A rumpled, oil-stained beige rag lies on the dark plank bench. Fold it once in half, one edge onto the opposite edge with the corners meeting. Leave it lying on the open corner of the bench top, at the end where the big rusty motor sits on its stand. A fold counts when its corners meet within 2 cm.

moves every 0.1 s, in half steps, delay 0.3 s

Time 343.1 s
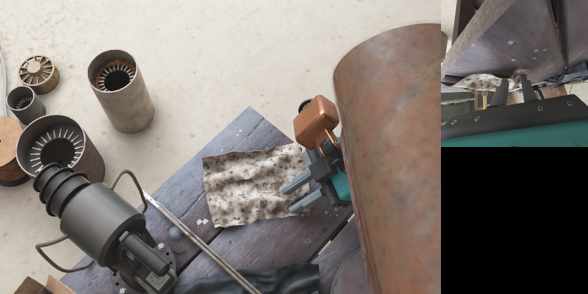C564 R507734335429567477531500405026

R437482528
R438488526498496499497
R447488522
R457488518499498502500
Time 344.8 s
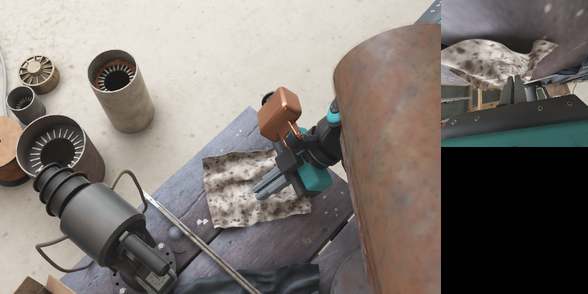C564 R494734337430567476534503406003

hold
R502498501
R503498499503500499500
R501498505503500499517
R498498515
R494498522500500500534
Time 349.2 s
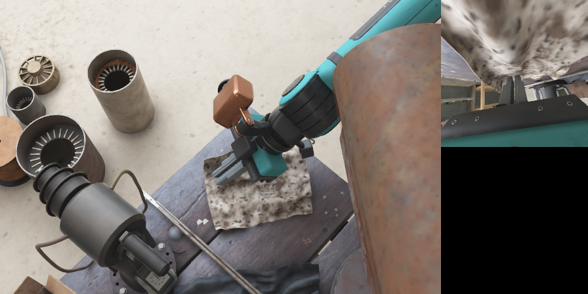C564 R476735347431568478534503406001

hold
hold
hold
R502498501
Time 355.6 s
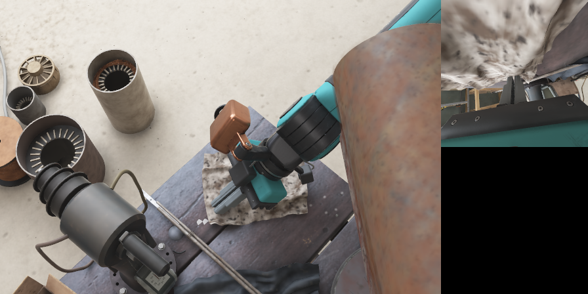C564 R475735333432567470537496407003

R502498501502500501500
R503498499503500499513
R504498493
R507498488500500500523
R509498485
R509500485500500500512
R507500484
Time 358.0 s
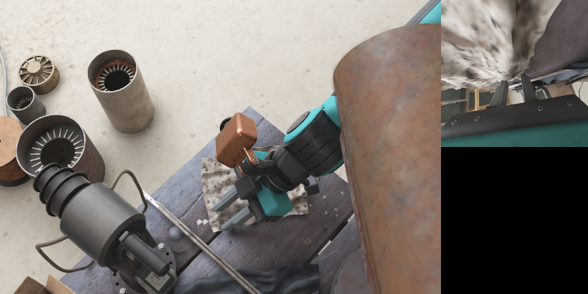C564 R477735328431567473537500407025

hold
hold
hold
hold
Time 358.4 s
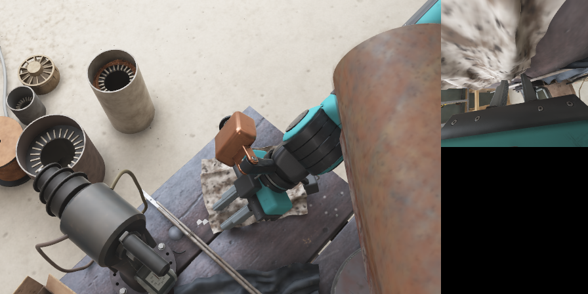C564 R477735329431567472537499407027

hold
R500500504500500500494
R499500509
R498500511500500500493
R497498512
hold
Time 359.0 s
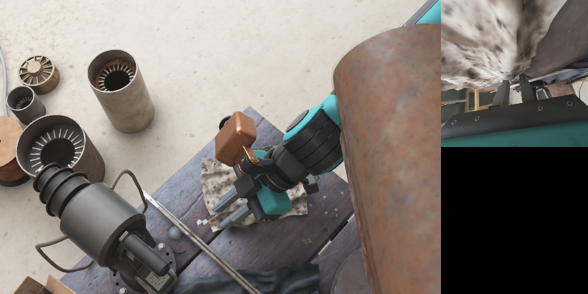C564 R477735329431567472537500407021

hold
R500498504500502500497
R500498504500502500493
hold
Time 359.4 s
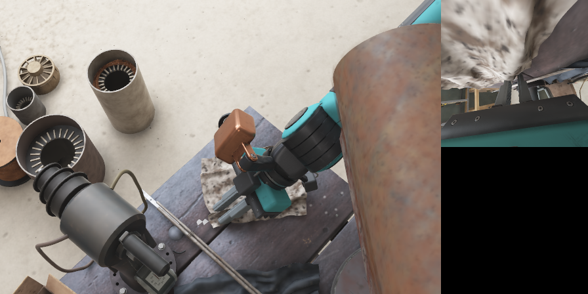C564 R477735330431567472537500407014

R501498503500500500509
hold
hold
hold
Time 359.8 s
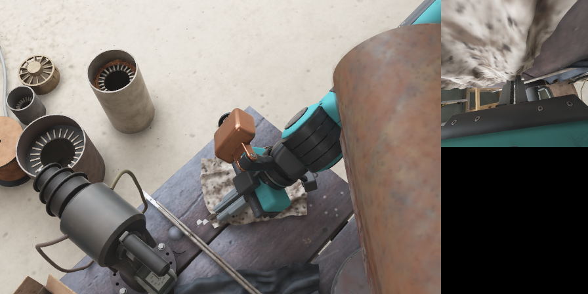C564 R477735330431567473536500407014

R502490501500500500503
R501482503500498500505
R502474504500488500500
R505468508500476500510
R510470511501466498500
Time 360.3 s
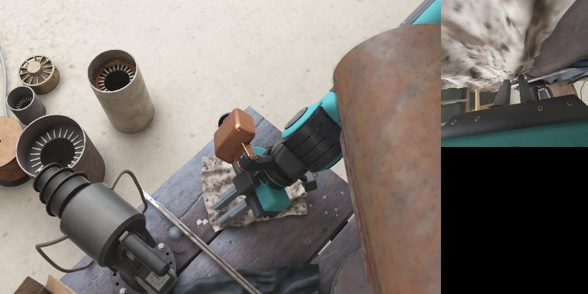C564 R477735330431567473536500407019

R513474513501460498512
R519476511504456498500
R521482512504454498512
R522482513502454497500
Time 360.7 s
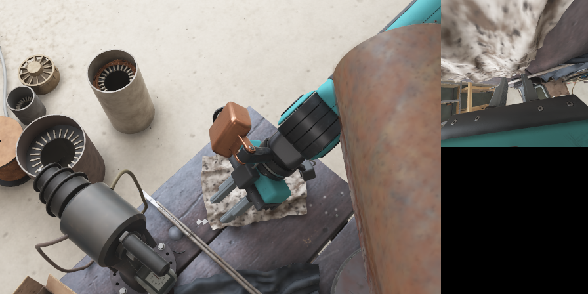C564 R477731331436568464549500413039

R522480513502454497511
R524482514502454497500
R524484514502454497510
R524488514501454498500
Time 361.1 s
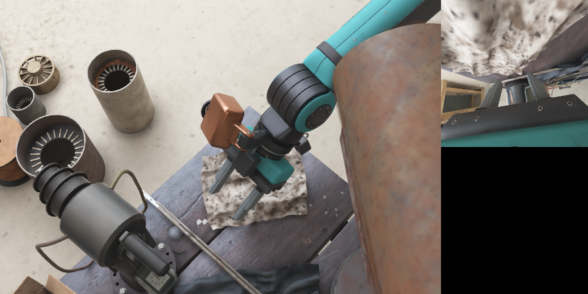C564 R481729333448569450570501428063

R524490514501452498509
R521492515498452499500
R524496514498452499508
R524498514498454499500
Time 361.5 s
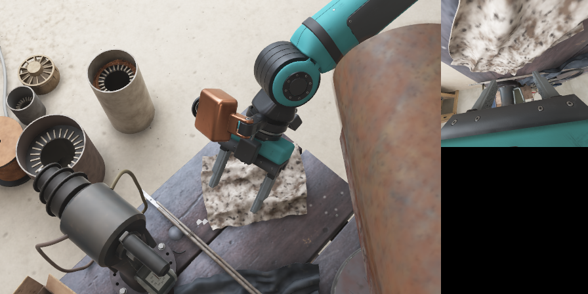C564 R484727335464571440586501449083

R523500516500454500509
R522500518500454500500
R523500516501456498506
R521500515499460497500
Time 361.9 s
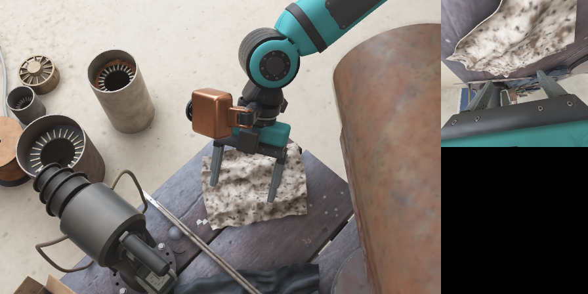C564 R488727337482571432597500475100

R520500514499464497504
R517498515500470500500
R513500513500476500500
R509496508500484500500
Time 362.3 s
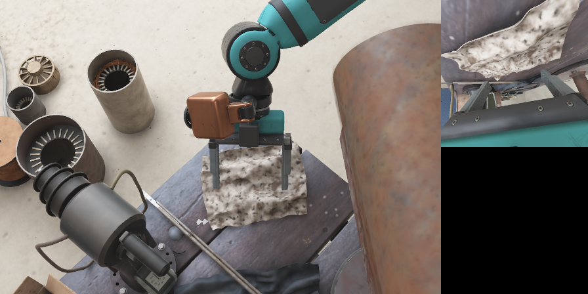C564 R492727340500571430600500499110

hold
hold
hold
hold
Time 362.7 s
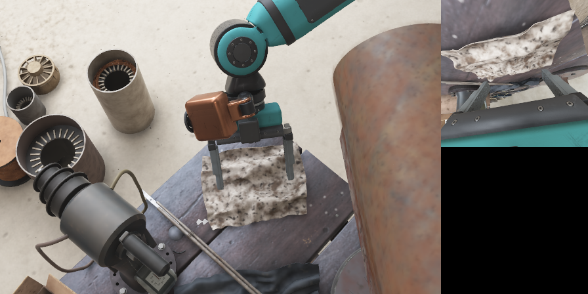C564 R493727342509571430599500513110

hold
hold
R503496499
hold
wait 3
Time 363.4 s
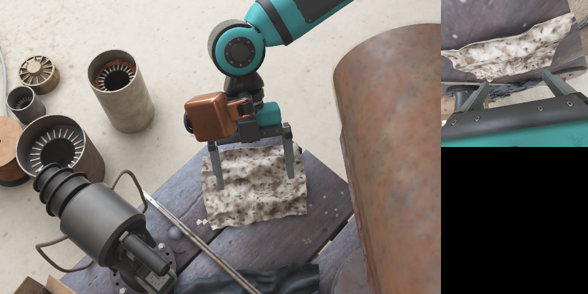C564 R493728341509571430599500513110

R501512503
R500528504500502500500
R496540507
R496540507497504501500
R497526505
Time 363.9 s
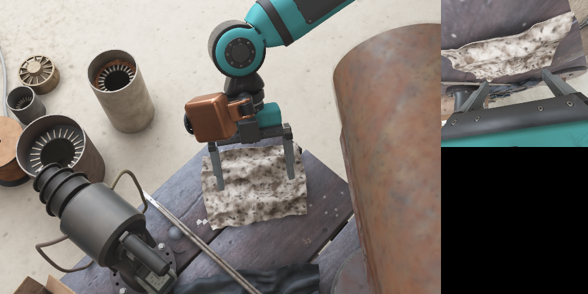C564 R493729341509571430599500513110

hold
hold
hold
R502498501
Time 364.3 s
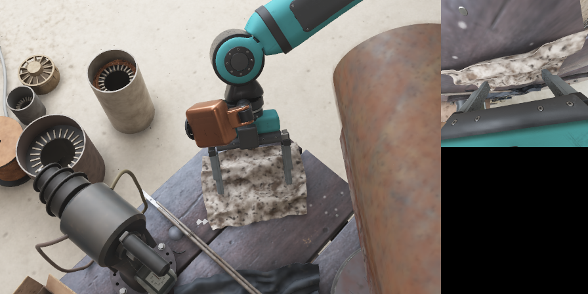C564 R493735342508570429599500512110

hold
R502500501
hold
R501502503500500500490
R502502504500500500490
R502502504500500500490
R502500501502500501490
R502502501502500501490
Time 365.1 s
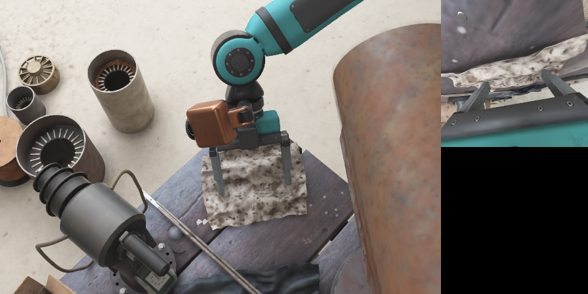C564 R493736342508570429599500512100

R502502501502500501490
R501502503500500500490
R502500501500500500490
R502500501500500500490
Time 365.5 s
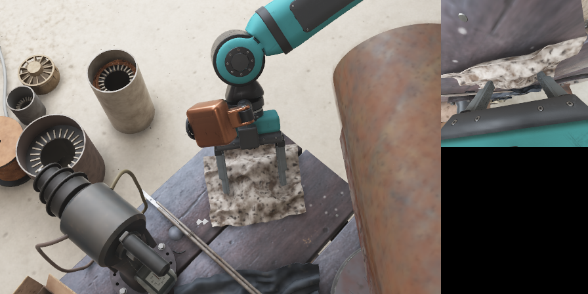C564 R493736342508570429599500512080

R502502501502500501490
R502502501502500501490
R502500501500500500490
R503500499500500500490
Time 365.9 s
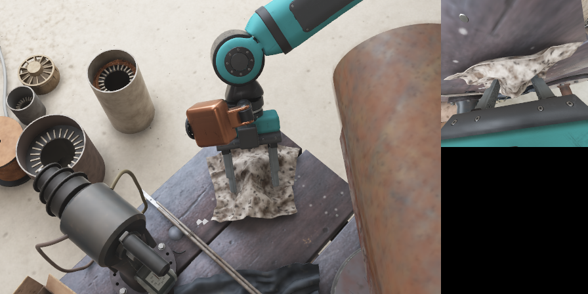C564 R493736342508570429599500512060

R503500499500500500490
R503500499502500501490
R502500501500500500490
R502500501500500500490
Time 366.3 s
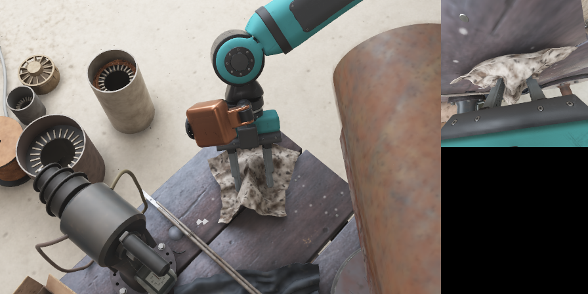C564 R493736342508570429599500512041

hold
R502500501502500501497
hold
hold
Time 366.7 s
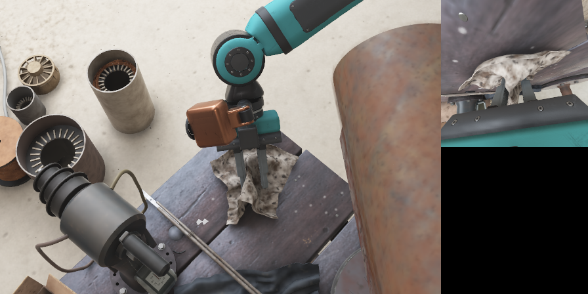C564 R493736342508570429599500512025

R502500501500500500519
hold
R501502503500500500526
R502500501
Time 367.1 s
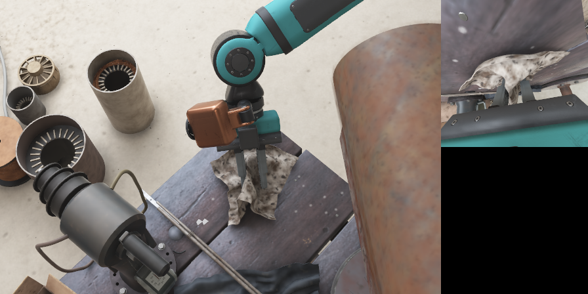C564 R493736342508571430599500512023

R502500501500500500517
hold
R503502502500500500517
hold
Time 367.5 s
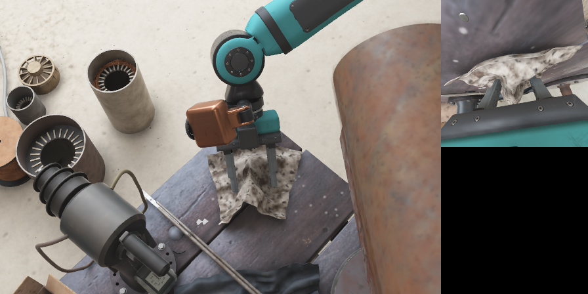C564 R492736342508570429599500512068

R502500501502500501518
hold
R502502501
R501502503500500500500
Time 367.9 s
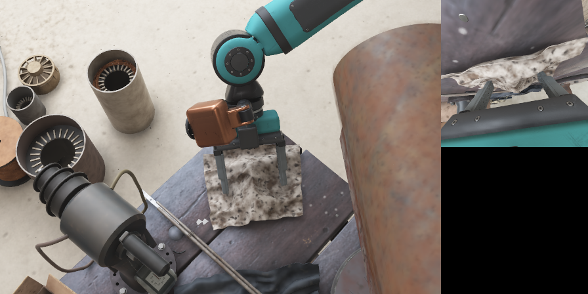C564 R493736342508570429599500512102

hold
hold
R502494501
R502478501
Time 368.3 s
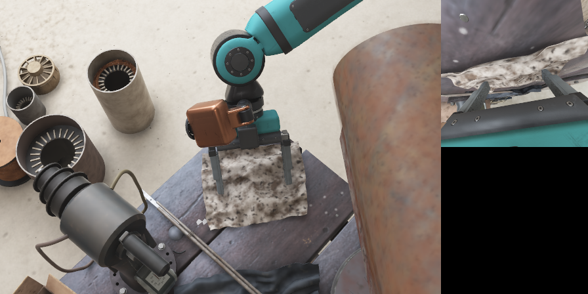C564 R493736342508570429599500512110

R508464502500500500490
R532460505500504500490
R558468509500506500460
R574482512500508500460
R574490512500508500460
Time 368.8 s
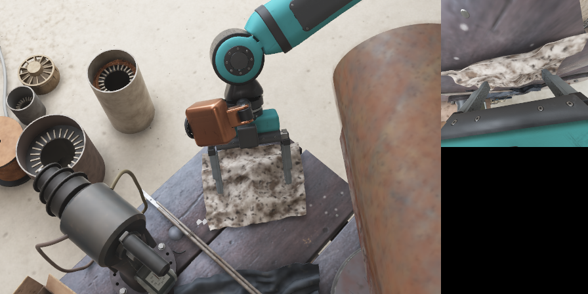C564 R493733342508570429599500512101

R565496513500508500460
R552498510500506500472
R535496507500504500500
hold
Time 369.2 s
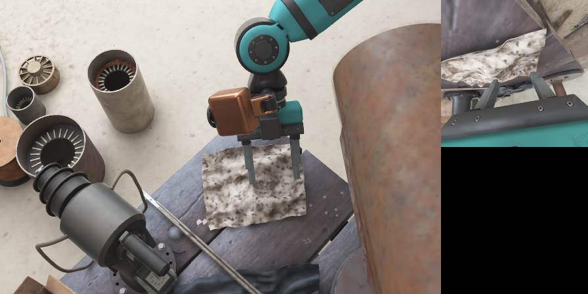C564 R504730344505570429600500507048

hold
hold
hold
R501506503
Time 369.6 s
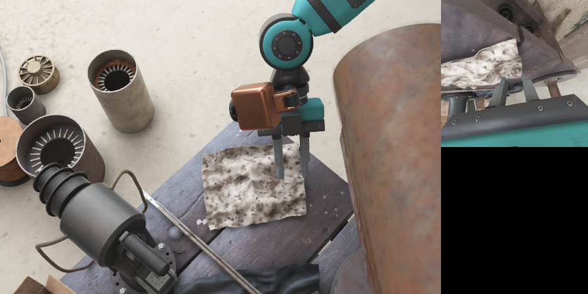C564 R510730345503570429600500504030

R499516502
R499526502497500501500
R500526500
R502516501
hold
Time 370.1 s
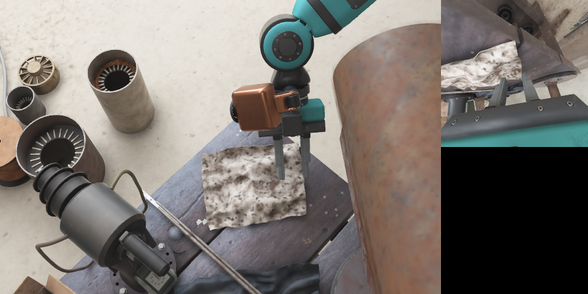C564 R510732345503570429600500505030

hold
hold
R502498501
R502500501
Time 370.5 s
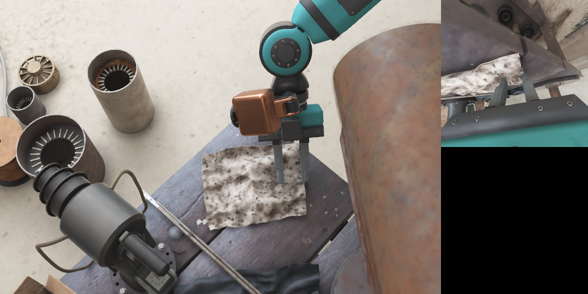C564 R510735345503569428600500505030

hold
R501500503
R501500503500500500492
R501502503
R501502503500500500490
R502500501
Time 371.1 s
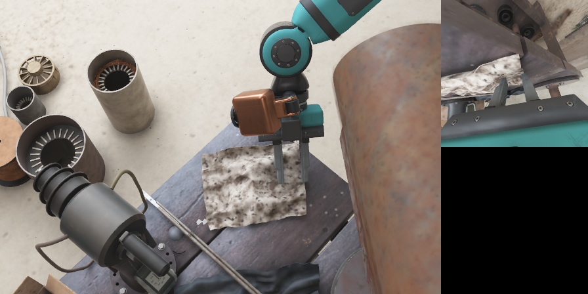C564 R509735345503569428600500505030

R502500501501500498494
R503502502
R503502502500500500495
R502500501
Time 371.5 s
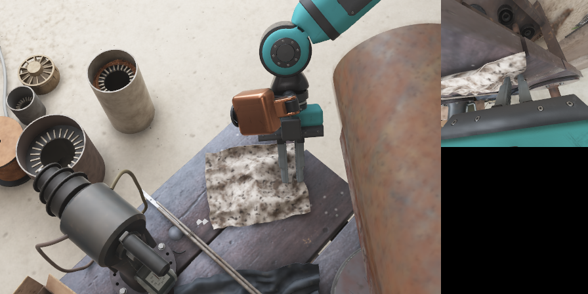C564 R509735345503569428600500505008

hold
hold
hold
hold
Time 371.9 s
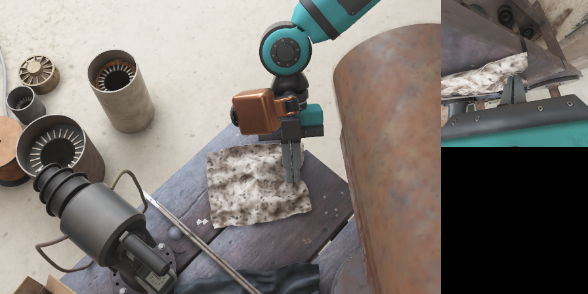C564 R509735345503569428600500505002

R497488501502504492500
R492480498503506483500
R486464496504508474500
R484454495502510469500
R481446493503512464500
R481444493502514462500
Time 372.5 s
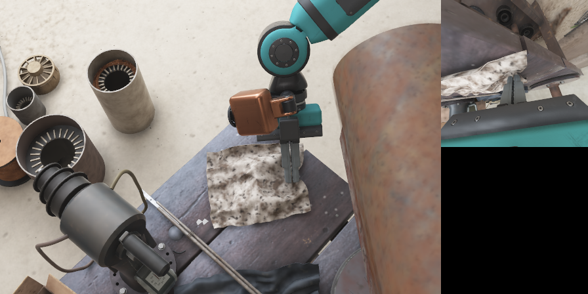C564 R509734345506570428600494502002

R481440493499516462500
R484434493496518463500
R486432492494520464500
R487432490493522465500
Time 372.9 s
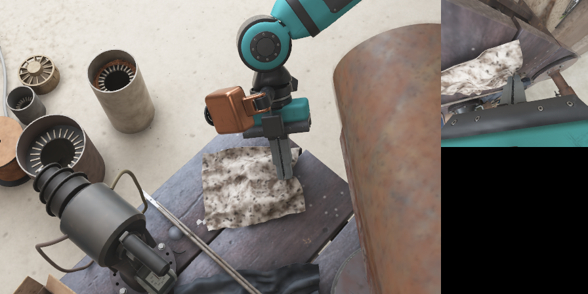C564 R505726343515569429596474495002

R487432490493522465500
R488432488493524465500
R497432489492524467500
R508434486491526472500
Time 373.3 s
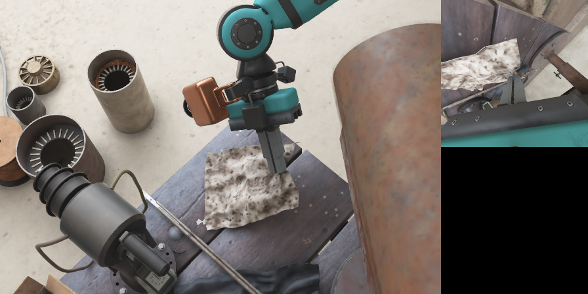C564 R502715342520563425587454485002

R522440487491524476500
R530448485493524480500
R530458488493520484500
R527466490495518488500
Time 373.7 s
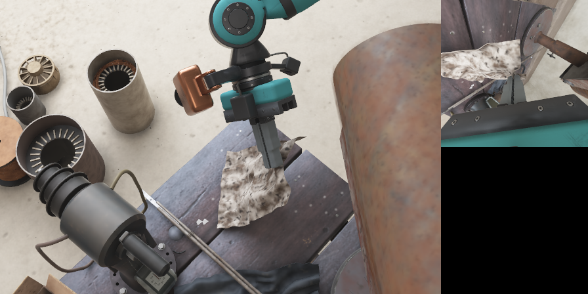C564 R502705339520556419574438476002

R517476494
hold
R504494500
hold
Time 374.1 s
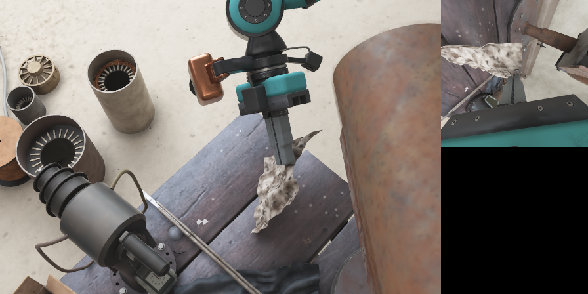C564 R506698337515551415565430470002

hold
hold
hold
hold
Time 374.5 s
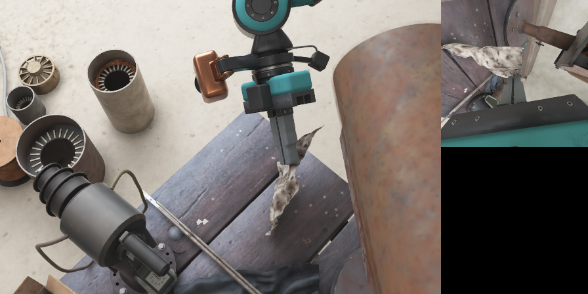C564 R507698337515551415564430469002

hold
hold
hold
hold
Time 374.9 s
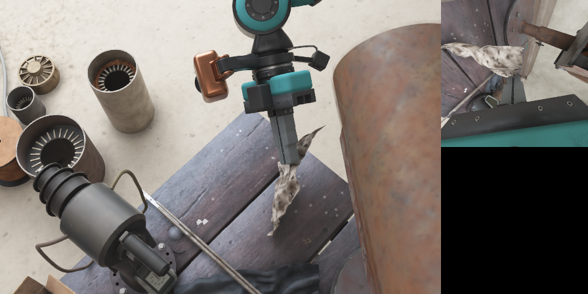C564 R507698337515551415564430469002

hold
hold
hold
hold
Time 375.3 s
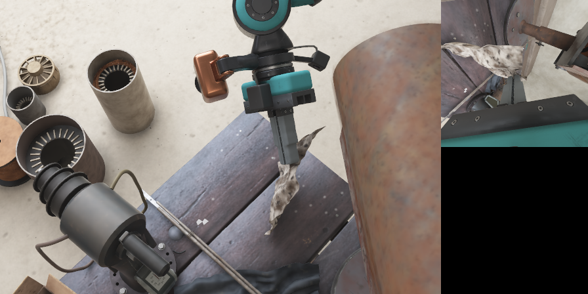C564 R507698337515551415564430469002

hold
hold
R492514502
R479534504499500502500
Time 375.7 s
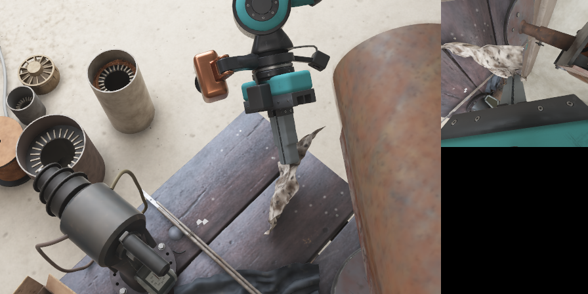C564 R507698337515551415564430469002

R449548507500498507500
R421550511503494511500
R407554512505492515500
R409562511506490517500
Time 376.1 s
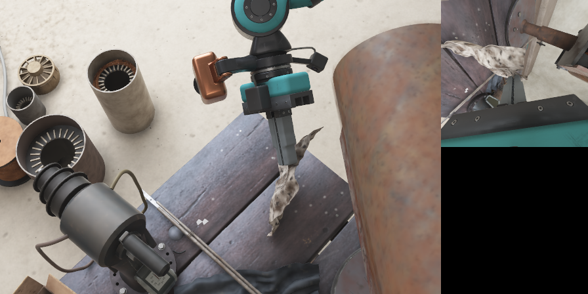C564 R505701337514551415564430469002

R433564507509488524500
R459562503511488532500
R487550499512490535500
R505536496510492534500
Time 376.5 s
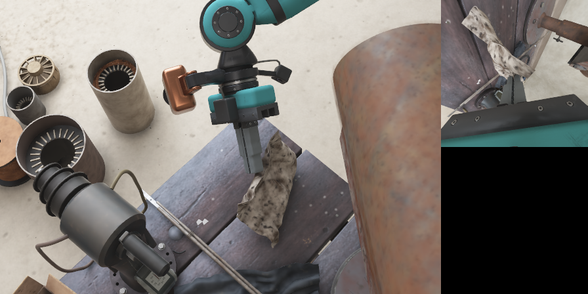C564 R490711339514555418572437470002

R512524495509492528500
R513518498507494523500
R509512501505496515500
R506504501
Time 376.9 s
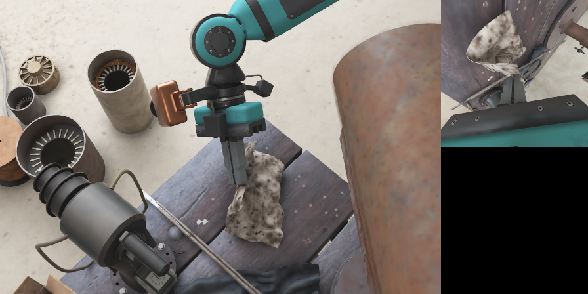C564 R487720338508562422584454472002

hold
R502498501502500501500
hold
hold
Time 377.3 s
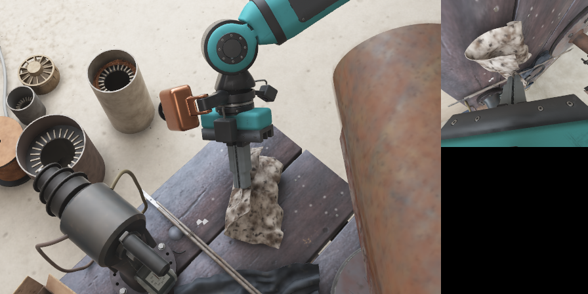C564 R488723338504565424588462473002

hold
R502496501
hold
R505498499501500503500
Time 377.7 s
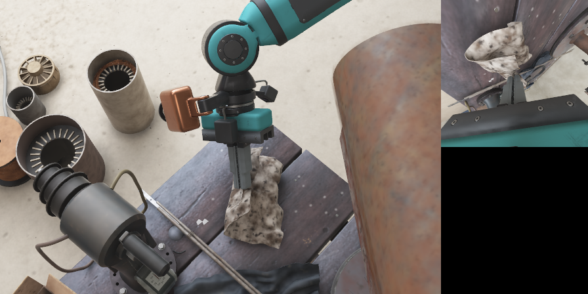C564 R488723338504565425588462472002

R514504497503496511500
R524510495505492519500
R532516493507488527500
R536518491508486530500
R538518490508486530500
R536514491507488527500
